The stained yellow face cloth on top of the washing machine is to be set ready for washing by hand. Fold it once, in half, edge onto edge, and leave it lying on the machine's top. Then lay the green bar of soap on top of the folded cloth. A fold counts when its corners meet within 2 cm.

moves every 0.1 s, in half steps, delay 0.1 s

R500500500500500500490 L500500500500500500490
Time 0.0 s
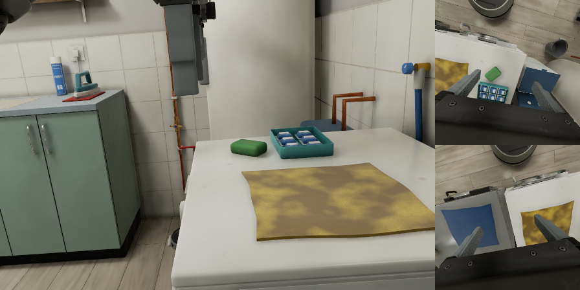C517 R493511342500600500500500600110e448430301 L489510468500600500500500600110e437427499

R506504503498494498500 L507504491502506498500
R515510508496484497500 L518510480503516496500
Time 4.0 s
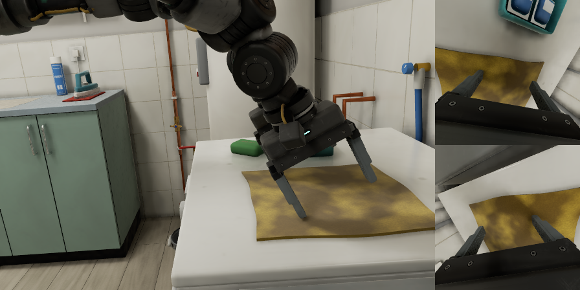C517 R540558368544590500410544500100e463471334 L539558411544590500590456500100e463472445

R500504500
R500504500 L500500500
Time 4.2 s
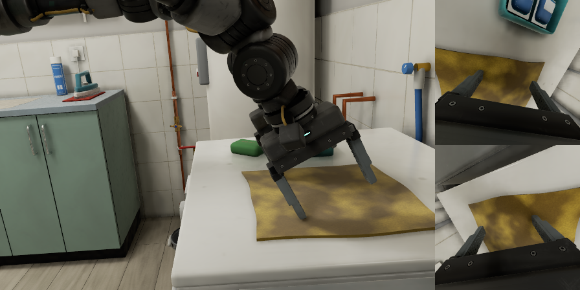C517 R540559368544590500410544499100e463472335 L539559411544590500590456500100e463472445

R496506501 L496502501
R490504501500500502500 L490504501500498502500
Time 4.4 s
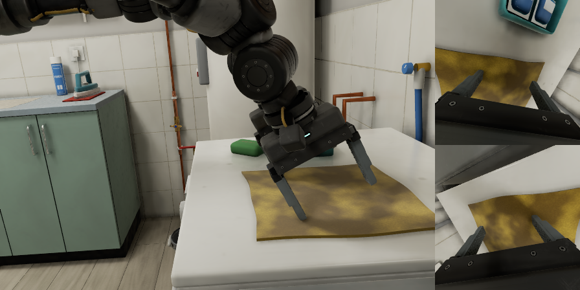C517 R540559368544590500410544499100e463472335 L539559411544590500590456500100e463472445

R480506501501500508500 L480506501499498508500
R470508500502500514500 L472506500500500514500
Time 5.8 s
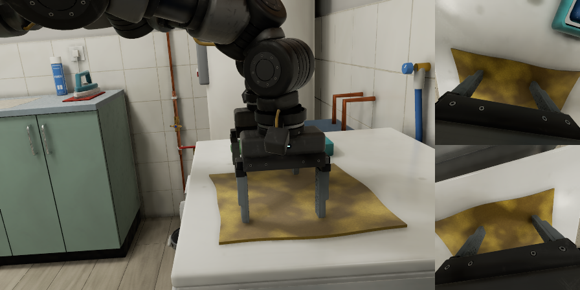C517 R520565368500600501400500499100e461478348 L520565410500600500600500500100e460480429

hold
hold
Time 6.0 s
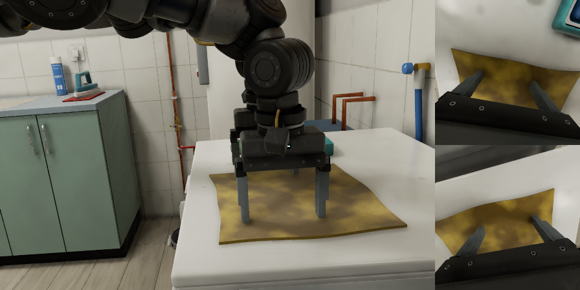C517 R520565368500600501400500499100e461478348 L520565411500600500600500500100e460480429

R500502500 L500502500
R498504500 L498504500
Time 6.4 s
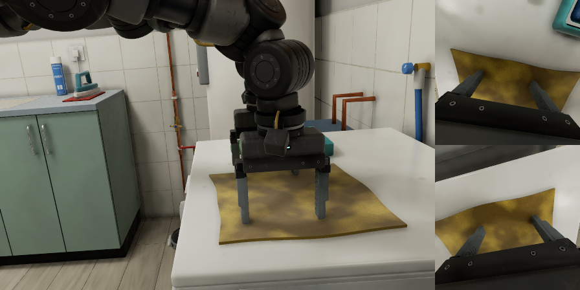C517 R520566368500600500400500499100e461479348 L519565411500600500600500500100e460480430

R454500500 L472500502
R452498500 L472496500
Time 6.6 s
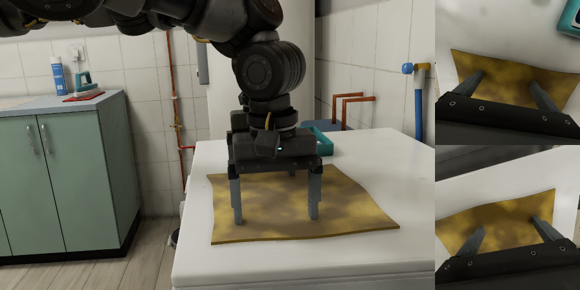C517 R516566368500600500400500500100e462477343 L517566411500600500600500500100e461479433

R468490500 L482488500
R490484499 L494482499
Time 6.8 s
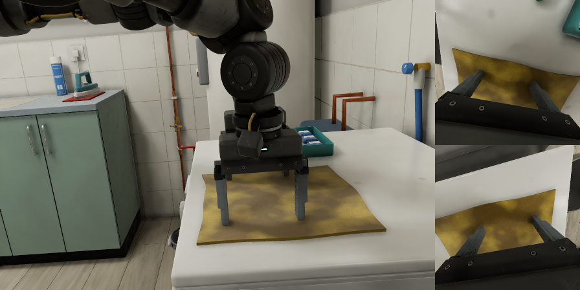C517 R512565368500600500400500499100e463474336 L515565411501600500600499500100e462476438

R520484499 L512484500
R542490499 L524490501
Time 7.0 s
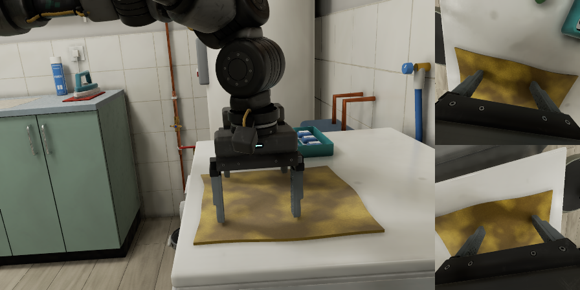C517 R511564368500600500400500500100e463472334 L514563411501600500600499500100e462475439

R548498500 L528498500
R540502501 L524502499
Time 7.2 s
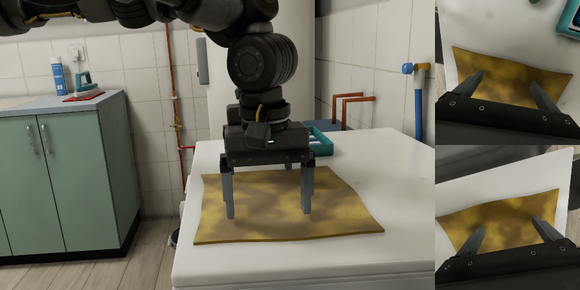C517 R516563368500600501400500500100e463473339 L517562411500600500600500500100e461476436

R523502503 L514504498
R508500503
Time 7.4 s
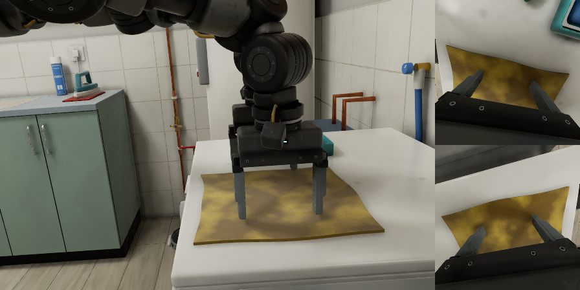C517 R520563368500600501400500499100e462477346 L519563411500600500600500500100e460478431

hold
hold
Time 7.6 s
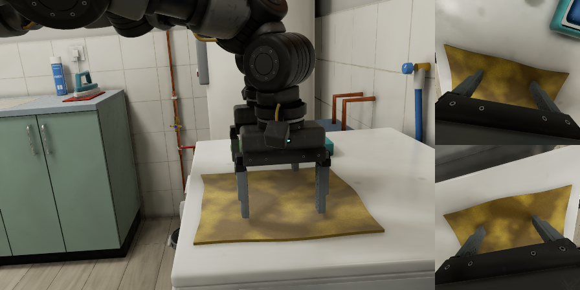C517 R520563368500600501400500499100e461478349 L520563411500600500600500500100e460479429

hold
R500502500 L500502502
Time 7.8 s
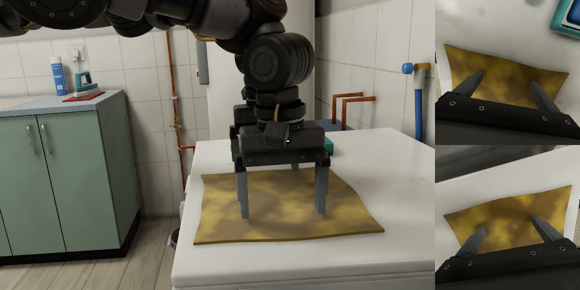C517 R520563368500600500400500499100e461478349 L520563410500600500600500500100e460479429

R498506500 L498506500
R498510498 L498510500
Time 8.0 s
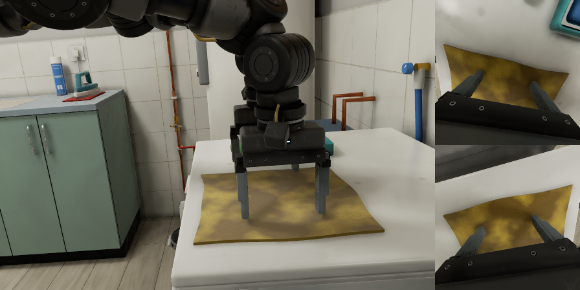C517 R520564368500600500400500499100e461478349 L520563411500600500600500500100e460479429

R498510498 L498510500
R500510500 L500510500
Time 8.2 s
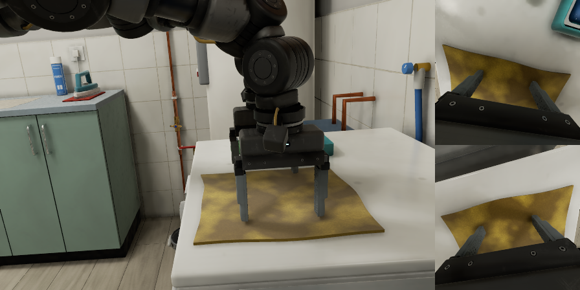C517 R520565368500600500400500499100e461479348 L519564411500600500600500500100e460480429

R500508500 L500508500
R500508500 L500508500
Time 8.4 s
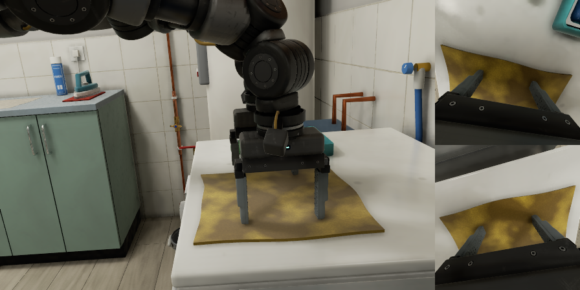C517 R520566368500600500400500500100e461480348 L519565411500600500600500500100e460481429

R500508500 L500508500
hold
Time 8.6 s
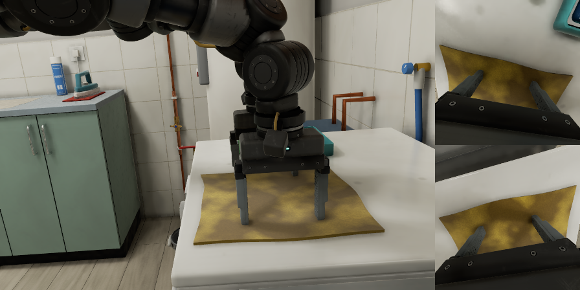C517 R520566368500600501400500500100e461480349 L519566411500600500600500500100e460481429

L500506500
hold
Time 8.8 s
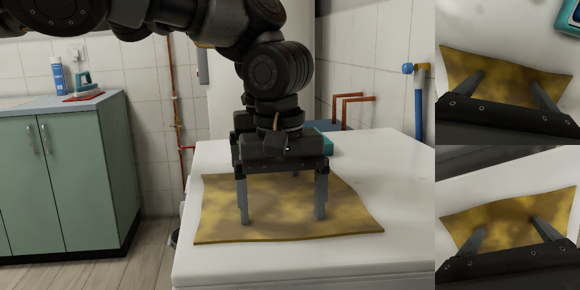C517 R520566368500600501400500500100e461480349 L519566411501600500600499500100e459482429

hold
R500508500500500500490 L500506500500500500490
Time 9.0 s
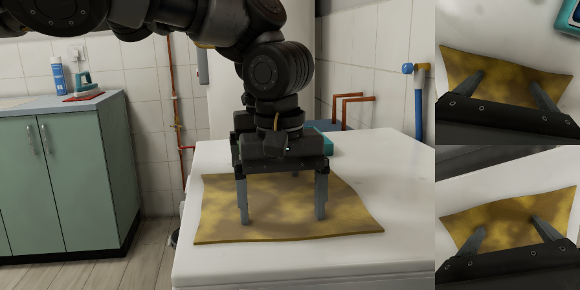C517 R520566368500600501400500500100e461480349 L519566411500600500600500500100e459482429

R500508500500500500490 L500508500500500500490
R500508500500500500490 L500508500500500500490
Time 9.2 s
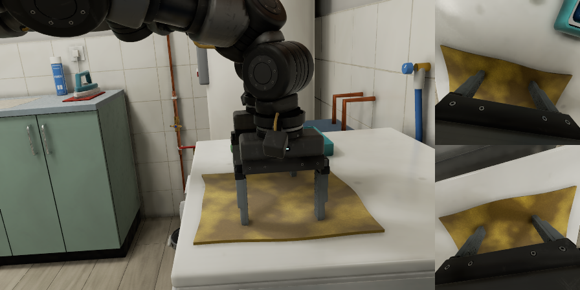C517 R520566368500600501400500500096e461480349 L519566411500600500600500500090e459482429

R502508500498500500490 L502508500500500500490
R502508500498500500490 L502508500500500500490
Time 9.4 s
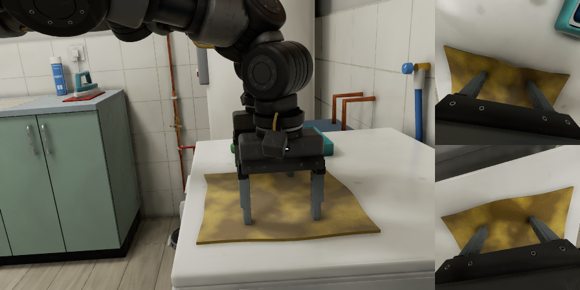C517 R519566368500600501400500500083e461480349 L519566411500600500600500501081e459482429

R502508502500500500490 L502508500500500500490
R502510502500500500490 L502508500498500500490
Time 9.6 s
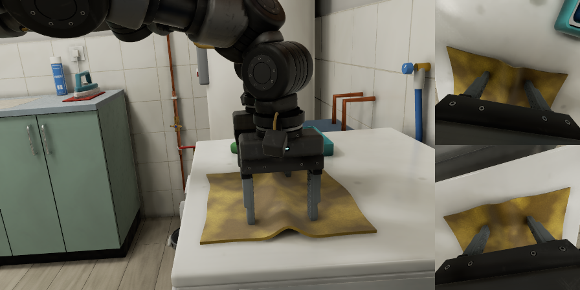C517 R520566368500600500400500500073e461481350 L519566411500600500600500501071e459482429

R502510500500500500490 L502508500500500500490
R500508500500500500490 L502508500500500500490
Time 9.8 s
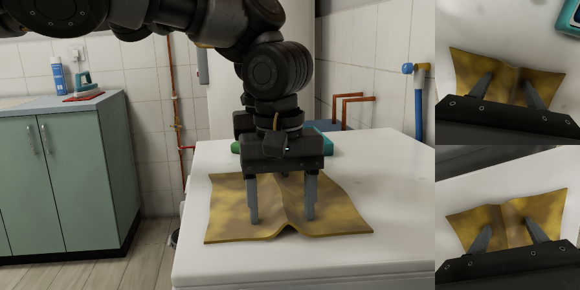C517 R520566368500600500400500500064e461481349 L519566411500600500600500501061e459482429

R500508500500500500490 L502508500500500500490
R502510500500500500490 L502508500500500500490
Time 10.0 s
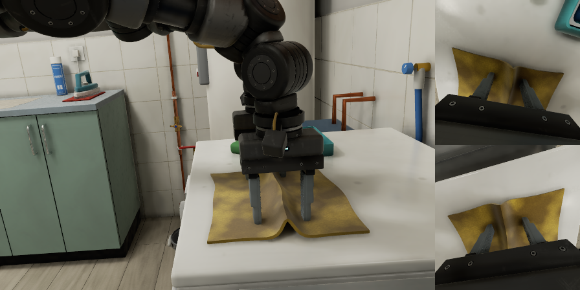C517 R519566368500600500400500500054e461481349 L519566411501600500600499501051e459482429

R502510500500500500490 L502508500500500500490
R502508500500500500490 L502510500500500500490
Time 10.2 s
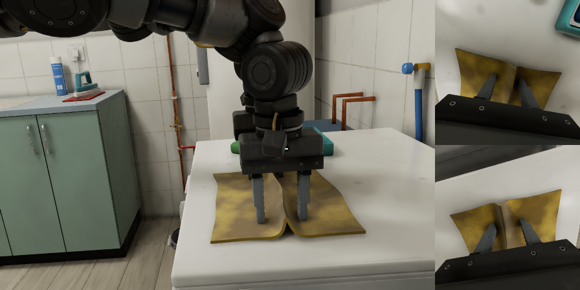C517 R520566368500600500400500500044e461480349 L519566411501600500600499501042e460482429

R502508500500500500490 L502510500500502500490
R502510500500500500490 L502508500500502502490
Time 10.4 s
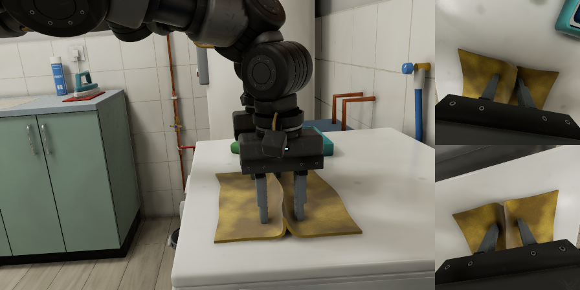C517 R519566368500600500400500500034e461480349 L519566411501600500600499501032e460482429

R502510500500500500490 L502508500500500502490
R502510500500500500490 L502508500500500500490
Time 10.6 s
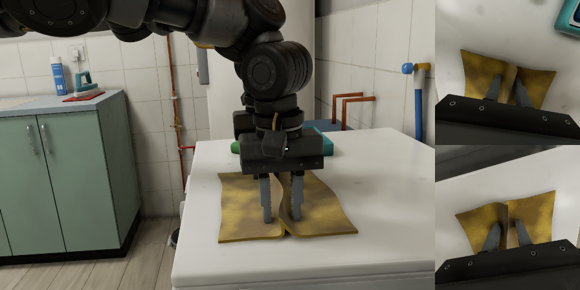C517 R520566368501600500400501500025e461480349 L519566411500600500600500500023e459482429

R500508500500500502490 L502508500500500500490
R500508500500500502490 L502508500500500500491
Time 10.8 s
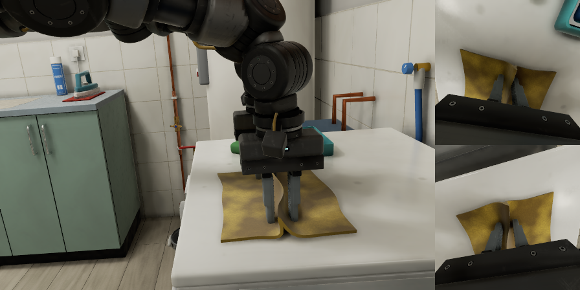C517 R520566368501600500400501500016e461480349 L519566411501600500600499500014e459482428

R502510500500500500493 L500510500500500500493
R502510500500500500493 L500508500500500500495
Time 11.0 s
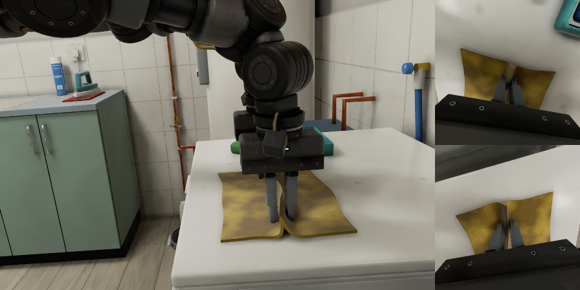C517 R520566368500600500400500500007e461481349 L520566411501600500600499501007e459482428

R500508500
hold
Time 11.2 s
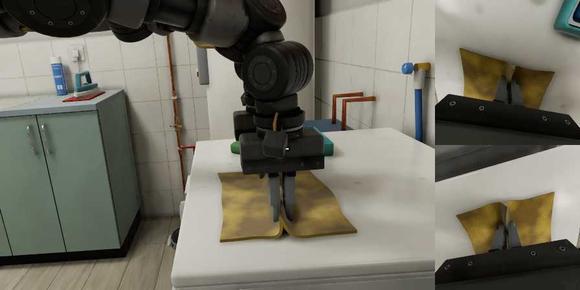C517 R520566368500600501400500500006e461480349 L520566411501600500600499501006e459482429

hold
R500510500500500500490
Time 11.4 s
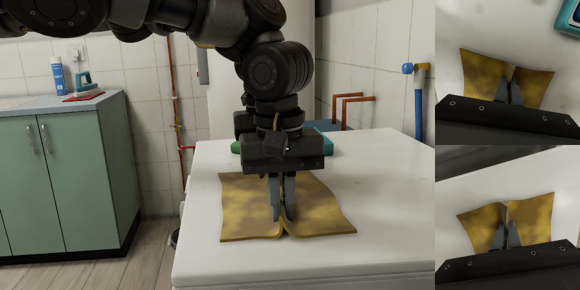C517 R520566368500600501400500500006e461481349 L520566411501600500600499501006e459482429

hold
hold
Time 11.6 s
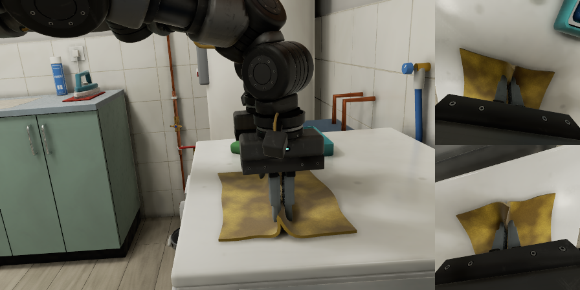C517 R520566368501600501400501500005e461481349 L520566411501600500600499501006e459482429

R500508500 L500510500
hold
